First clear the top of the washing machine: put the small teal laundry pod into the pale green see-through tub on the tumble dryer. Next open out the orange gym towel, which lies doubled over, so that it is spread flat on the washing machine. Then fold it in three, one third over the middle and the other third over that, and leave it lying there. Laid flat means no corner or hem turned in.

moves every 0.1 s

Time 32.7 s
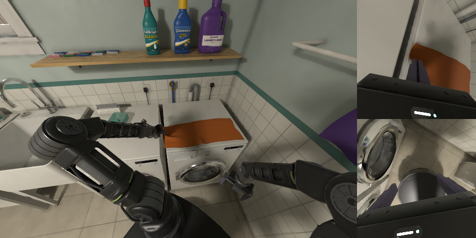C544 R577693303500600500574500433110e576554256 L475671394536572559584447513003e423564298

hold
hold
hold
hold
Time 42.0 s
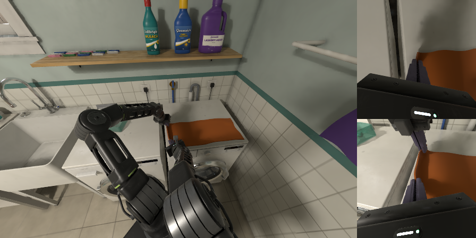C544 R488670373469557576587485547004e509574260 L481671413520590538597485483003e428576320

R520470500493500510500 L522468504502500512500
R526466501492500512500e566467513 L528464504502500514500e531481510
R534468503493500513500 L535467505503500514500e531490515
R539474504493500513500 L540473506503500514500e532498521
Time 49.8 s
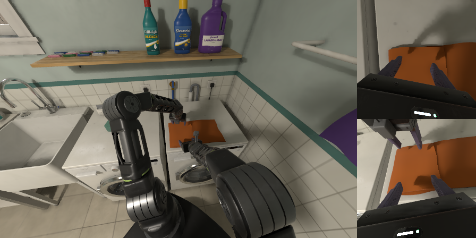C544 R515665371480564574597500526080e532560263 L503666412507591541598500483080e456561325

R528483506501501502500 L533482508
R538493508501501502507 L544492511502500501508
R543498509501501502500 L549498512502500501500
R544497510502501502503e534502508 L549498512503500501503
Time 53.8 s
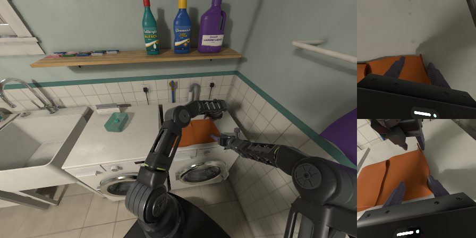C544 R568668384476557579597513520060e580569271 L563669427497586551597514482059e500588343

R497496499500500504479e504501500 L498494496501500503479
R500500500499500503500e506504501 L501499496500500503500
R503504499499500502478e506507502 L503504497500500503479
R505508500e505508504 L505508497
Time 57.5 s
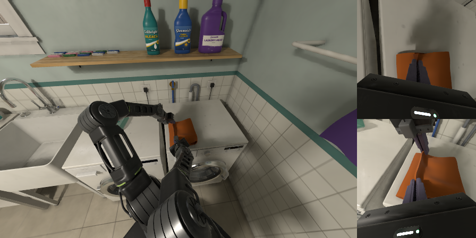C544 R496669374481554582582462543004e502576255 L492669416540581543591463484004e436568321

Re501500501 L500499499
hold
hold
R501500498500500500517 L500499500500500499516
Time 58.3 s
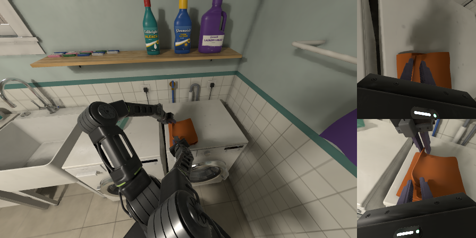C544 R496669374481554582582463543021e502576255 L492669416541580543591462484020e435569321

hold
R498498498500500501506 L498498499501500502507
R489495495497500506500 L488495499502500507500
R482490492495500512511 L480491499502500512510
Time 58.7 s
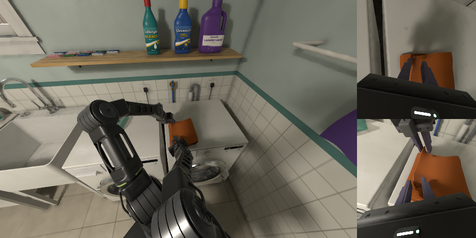C544 R493668373478555580584469544031e504574255 L488668416535582545594469483031e437567320

R481481492494500514500 L480482500503500515500
R486474493493500514514 L482474499503500515514
R497472490492500512500 L482471496502499514500
R510474485492500509514 L481473494500499511515
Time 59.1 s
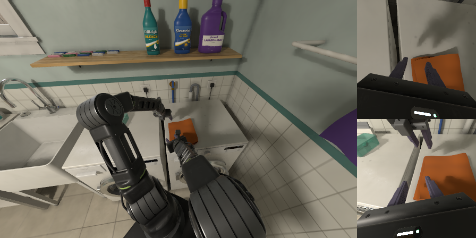C544 R489659370469558575588488546049e520562257 L481659416519586548598488483049e447556314

R525480480494499504500 L481477491498498507500
R536486475494499500513 L479481489497497504513
R542489473494500499500 L480483487496497502500
R543490473494500499513 L480484487496497502513
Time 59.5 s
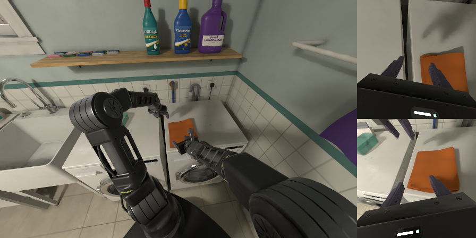C544 R505651359467564570589495546075e540551253 L471650411510589544599495487075e450551307

R542491472493499498500 L480484488496497502500
R541491473493499498514 L480484488497497502513
R537491476495500499500 L483486489497498501500
R532492479496500499500 L485488490497498501500
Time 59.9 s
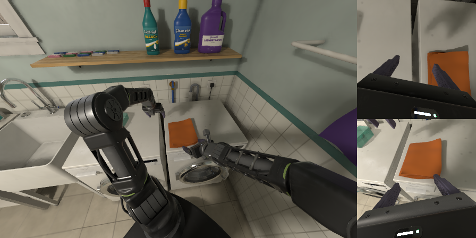C544 R521647349468570564588497547093e566546245 L463643407507591540600496491092e453548302

R530493480495500499511 L485488490497498502511
R534492478495500499500e546507477 L484487489497497502500
R536491476495500499508e533504472 L483486489497497502509
R530493478495499499500e524504475 L484488490497498501500
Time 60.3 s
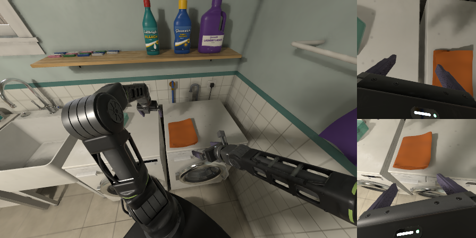C544 R536643340470575559589499546110e585549235 L455638403503593536600499495110e455546299

R524495483496499499500e517504480 L487490492498499501500
R513497490 L493494495499499501500
R505499496499500500500
hold
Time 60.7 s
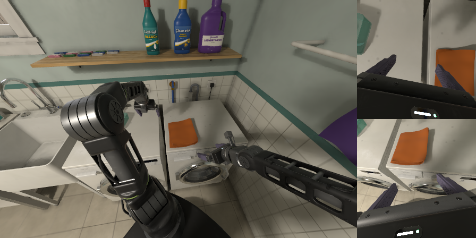C544 R541642337470576557588500547110e589549229 L453636401502594535600500496110e456545297

hold
hold
hold
hold
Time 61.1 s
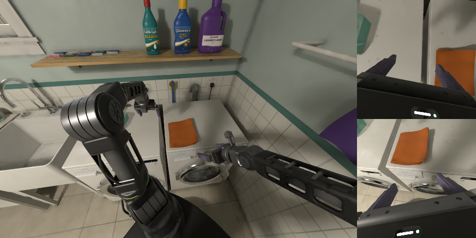C544 R541642337470577557588500547110e589549230 L453636401502594535600500496110e456545297

L500499498
hold
R500499498
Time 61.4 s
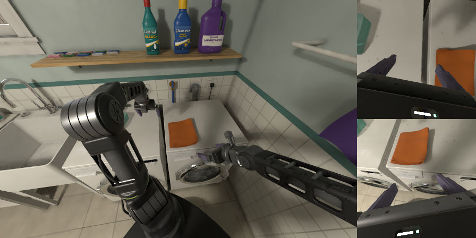C544 R541642337470577557588500547110e589549230 L453636401502594535600500496110e456545297

hold
hold
hold
hold
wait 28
done
